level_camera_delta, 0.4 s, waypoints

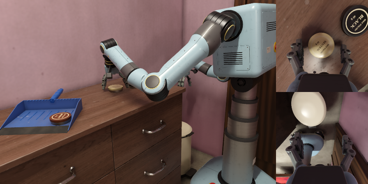R 328 495 1596, 6 100 -6, 70 0 72, 104. L -128 331 1134, 4 94 34, 99 0 -11, 99. Camera 1150, -1 30 95, 100 4 0

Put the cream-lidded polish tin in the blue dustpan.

R500500500 L500503500500500500459
